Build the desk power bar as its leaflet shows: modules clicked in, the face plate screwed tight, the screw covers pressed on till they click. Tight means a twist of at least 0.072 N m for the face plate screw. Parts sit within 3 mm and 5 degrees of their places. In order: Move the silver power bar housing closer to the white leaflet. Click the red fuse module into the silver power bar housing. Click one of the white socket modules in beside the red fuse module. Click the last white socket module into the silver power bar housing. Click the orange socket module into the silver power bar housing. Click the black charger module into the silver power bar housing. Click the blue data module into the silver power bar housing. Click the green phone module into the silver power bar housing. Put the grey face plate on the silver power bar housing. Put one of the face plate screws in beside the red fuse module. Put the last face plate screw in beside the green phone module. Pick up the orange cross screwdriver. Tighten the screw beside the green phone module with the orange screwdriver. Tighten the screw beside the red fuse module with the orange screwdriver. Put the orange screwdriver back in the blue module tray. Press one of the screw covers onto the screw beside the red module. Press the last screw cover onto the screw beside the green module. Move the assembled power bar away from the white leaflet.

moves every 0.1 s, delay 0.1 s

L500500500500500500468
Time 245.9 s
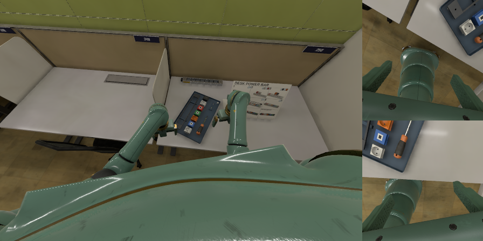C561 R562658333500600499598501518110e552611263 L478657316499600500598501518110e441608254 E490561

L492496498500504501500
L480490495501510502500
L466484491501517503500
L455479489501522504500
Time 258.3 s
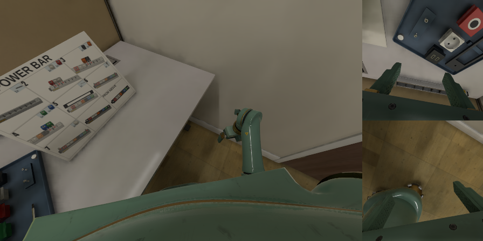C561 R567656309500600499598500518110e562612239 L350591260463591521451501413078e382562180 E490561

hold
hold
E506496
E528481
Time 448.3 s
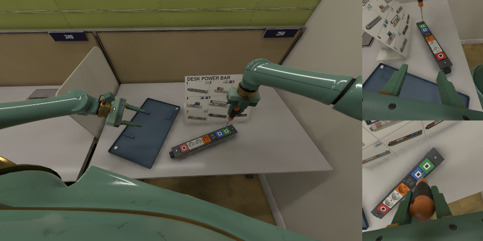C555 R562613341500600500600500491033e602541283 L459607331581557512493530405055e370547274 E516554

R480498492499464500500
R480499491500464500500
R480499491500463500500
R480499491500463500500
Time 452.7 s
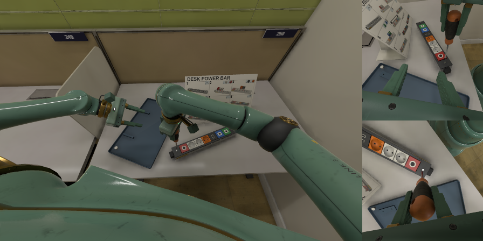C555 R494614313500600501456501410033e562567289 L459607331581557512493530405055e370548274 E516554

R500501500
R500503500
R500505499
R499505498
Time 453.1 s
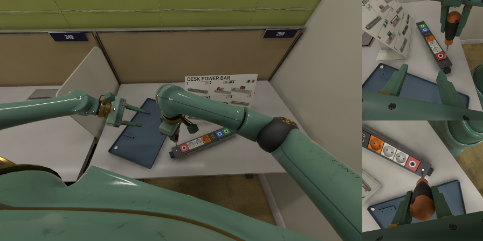C555 R494615313500600501457501410033e562568289 L459607331581557512493530405055e370548274 E516554

R499505499
R499505499
R500505499
R501504499
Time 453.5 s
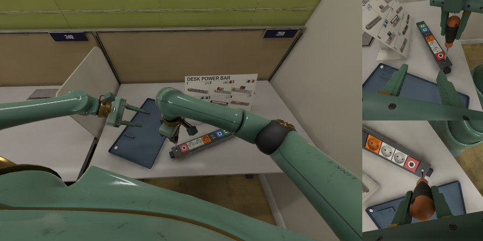C555 R493618313500600501457501410033e561569288 L459607331581557512493530405055e370548274 E516554

R501503499
R501503499
R501503499
R501503499
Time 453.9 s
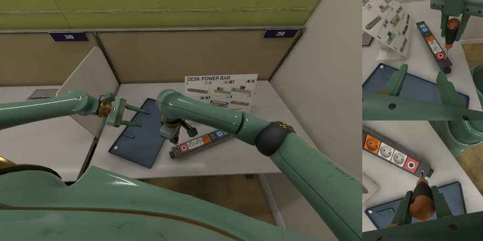C555 R494619313500600501457501410033e562571287 L459607331581557512493530405055e370548274 E516554

R501503499
R500499500500500500500
hold
hold
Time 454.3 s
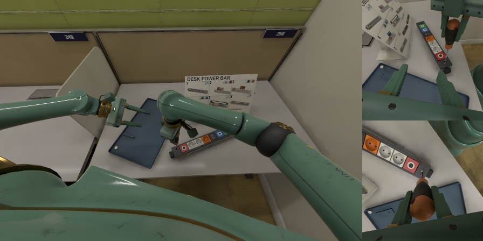C555 R494620313500600501456500410033e562571287 L459607331581557512493530405055e370548274 E516554

hold
hold
hold
R501501500500524500500
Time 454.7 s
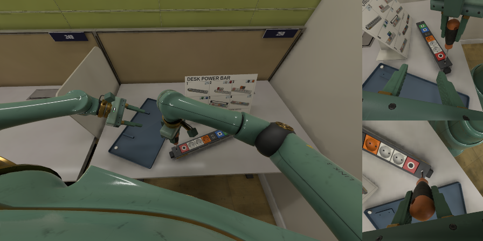C555 R494620313500600501456500410033e562571287 L459607331581557512493530405055e370548274 E516554

R501502501500548500500
R502502501500556500500
R501502499501557500500
R502502498501558500500e502494503
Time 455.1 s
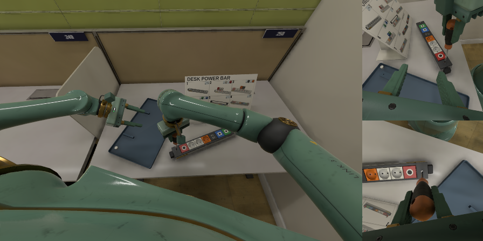C555 R494620313500600500410500457033e563568289 L459607331581557512493530405055e370548274 E516554

R501502499500558500500
R503502500499557501500
R502502499499557501500
R500502498500557500500
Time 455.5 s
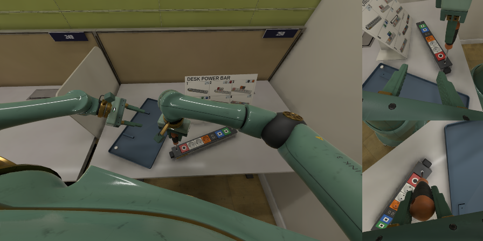C555 R495620313499600501409499540033e564564290 L459607331581557512493530405055e370548274 E516554

R500502499499557500500
R501502499499558501500e500494502
R500502497500558501500
R500502497500557501500
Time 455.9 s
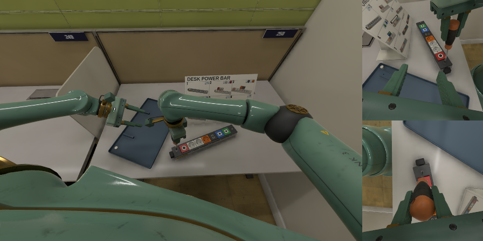C555 R495620313500600501472499596033e564560292 L459607331581557512493530405055e370548274 E516554

R499502499499557501500
R498502499499557501500
R500502498500558502500
R499502497501557502500
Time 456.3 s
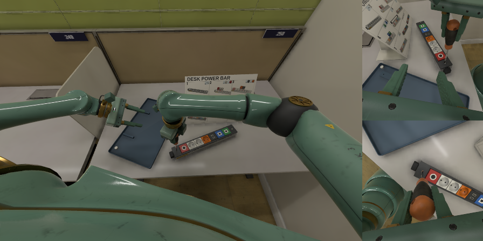C555 R494620312501600501554499584033e563555293 L459607331581557512493530405055e370548274 E516554

R499502499500557502500
R497502500500558501500e498493501
R498502500500557501500
R499502499501557502500
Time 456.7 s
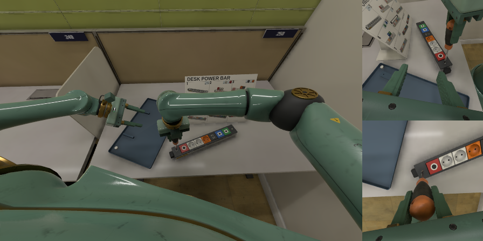C555 R494620312502600501599498513033e562550294 L459607331581557512493530405055e370548274 E516554

R500502500501555502500
R500502501500543502500
R500502501500530501500
R499502500501515500500
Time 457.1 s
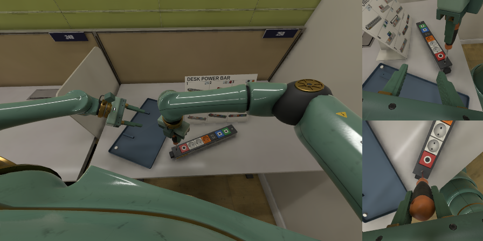C555 R494620312500600500583500444033e562545295 L459607331581557512493530405055e370548274 E516554

hold
hold
R501502501500500501500
hold
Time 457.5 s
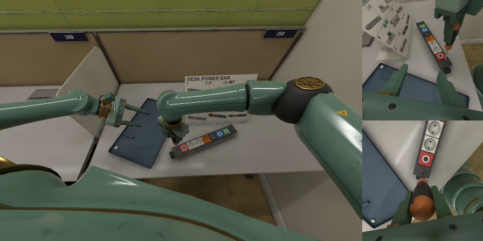C555 R494620312501600500578500438033e561544295 L459607331581557512493530405055e370548274 E516554

R500501500
R500497500
R499494499501496500500
R500494499501476500500
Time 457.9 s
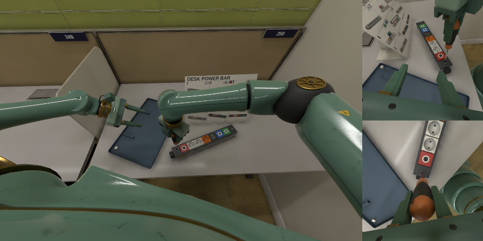C555 R494619312500600500578500438033e562544295 L459607331581557512493530405055e370548274 E516554

R501497499500458500500
R501499500499468500500
R499500500500488499500
R499500499
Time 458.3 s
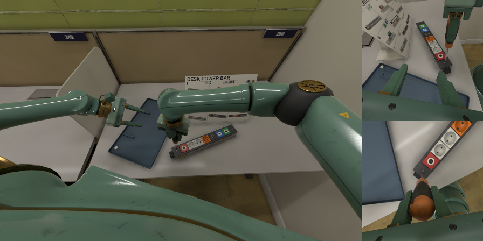C555 R494618312500600500597500476033e563546295 L459607331581557512493530405055e370548274 E516554

hold
R500499499500497500500
R501499499500478500500
R501499500499458500500
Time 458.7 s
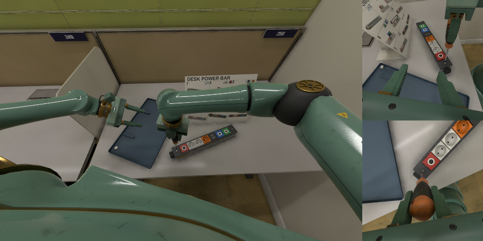C555 R494618312500600501599500483033e562546295 L459607331581557512493530405055e370548274 E516554

R502500501499450500500
R501500499500448499500e503516497
R500500499500448499500
R500499499500448499500
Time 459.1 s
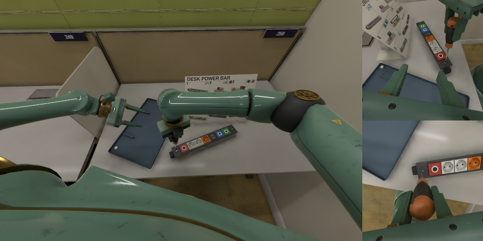C555 R494618312500600500583500555033e564551294 L459607331581557512493530405055e370548274 E516554

R501499500500448500500
R502500500500448500500
R500500500500448499500
R500500501500448499500
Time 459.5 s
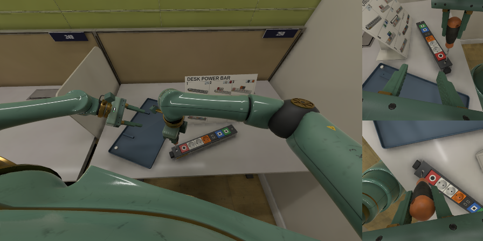C555 R495618312500600500520500598033e565556293 L459607331581557512493530405055e370548274 E516554

R500499500500448499500
R500499500500452499500e500512496
R501500500500470500500
R500500500500489500500
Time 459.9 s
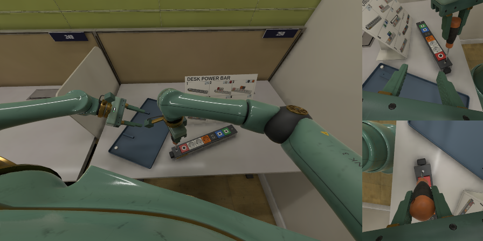C555 R495618312500600500450500587033e564560292 L459607331581557512493530405055e370548274 E516554

hold
hold
R501499500500478500500
R501499500500456500500
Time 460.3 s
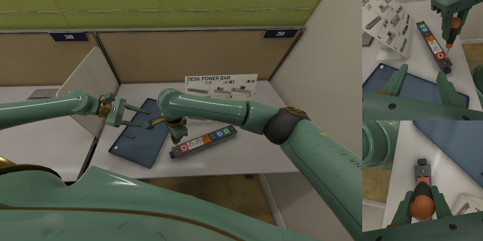C555 R495618312500600501443500582033e564561291 L459607331581557512493530405055e370548274 E516554

R499500500500449499500
R499500500500448499500
R499500500500448499500
R501499500500448500500e498512495
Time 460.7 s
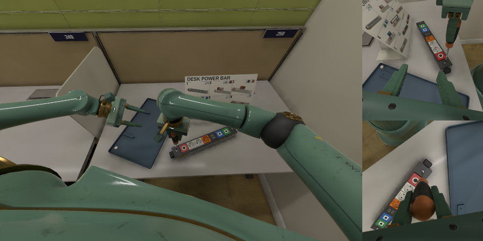C555 R495618313500600501402500518033e563564290 L459607331581557512493530405055e370548274 E516554

R500499500500448500500
R499500499500448499500
R499500499500448499500
R500499501499448500500
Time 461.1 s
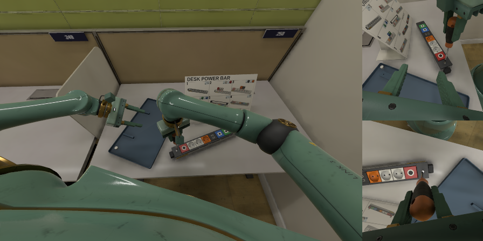C555 R494618313500600501418501443033e562569288 L459607331581557512493530405055e370548274 E516554

R500499501499448500500e496511495
R498500498500452499500
R498500497501470499500
R500499499500489500500
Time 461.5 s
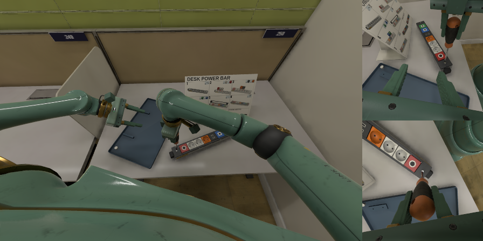C555 R494618312500600501476501403033e561573286 L459607331581557512493530405055e370548274 E516554

hold
hold
R500504501500524500500
R501508501500548500500
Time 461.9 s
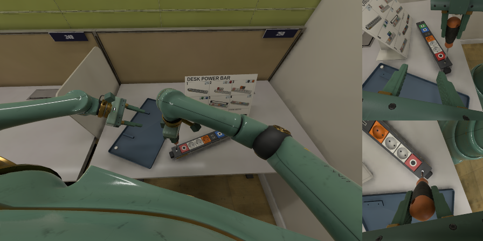C555 R494618313500600500475500403033e561573286 L459607331581557512493530405055e370548274 E516554

R502505500501556501500
R502502500501556500500e504496502
R502502500500557500500
R502502500500558500500
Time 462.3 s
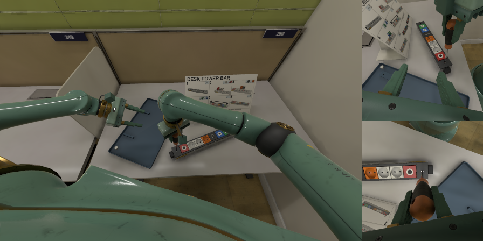C555 R494620313499600500411500453033e562571287 L459607331581557512493530405055e370548274 E516554

R502502499500557500500
R502502499500557500500
R501502498500557500500e500493503
R501502498500557500500
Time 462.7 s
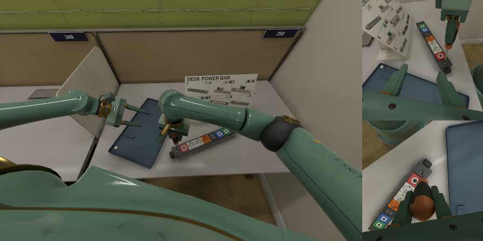C555 R495620313499600501407499537033e564567289 L459607331581557512493530405055e370548274 E516554

R500502498500558500500
R500502499499557500500
R501502499499557501500
R500502498500558501500e501494502
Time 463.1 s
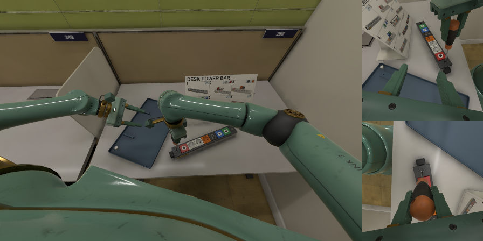C555 R495620313500600501468499595033e564563291 L459607331581557512493530405055e370548274 E516554

R500502498500557501500
R500502498500557501500
R499502499500557501500
R499502499500557501500
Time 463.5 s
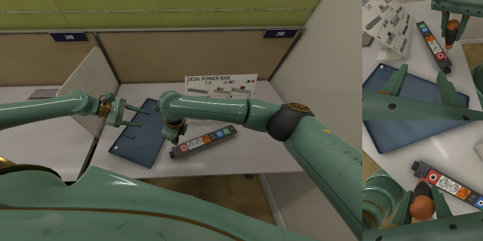C555 R495620312500600501552499586033e564559292 L459607331581557512493530405055e370548274 E516554

R499502500500557501500
R499502500500557501500
R499502501500557501500e498493502
R499502500501557501500
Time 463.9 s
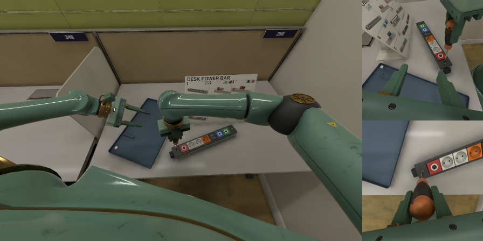C555 R494620312500600500599500516033e563553294 L459607331581557512493530405055e370548274 E516554

R500502500501555501500
R500502500501549501500
R499502500501530500500
R500502500501511500500
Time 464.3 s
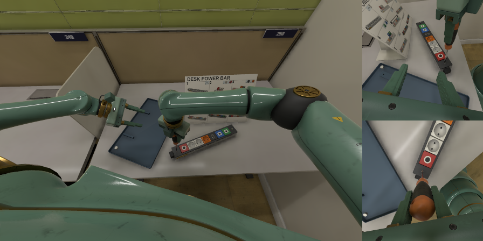C555 R494620312500600500583500444033e563549295 L459607331581557512493530405055e370548274 E516554

hold
hold
R500498500
R500495500501496500500
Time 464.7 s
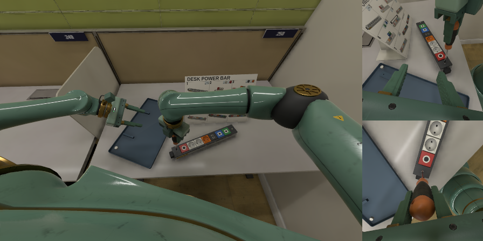C555 R494620312500600500580500440033e563548295 L459607331581557512493530405055e370548274 E516554

R499495499501476499500
R500498499500454499500
R501499499499444499500e503516497
R501499500499444499500
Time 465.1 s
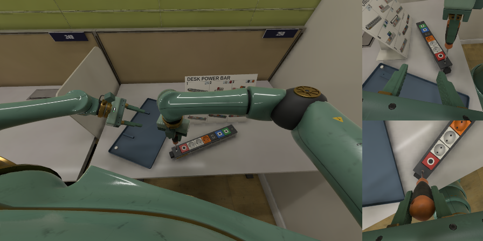C555 R494619312500600501599500483033e563549294 L459607331581557512493530405055e370548274 E516554

R500500499500443499500
R501500499500443500500
R502500499500443500500
R501500499500443499500
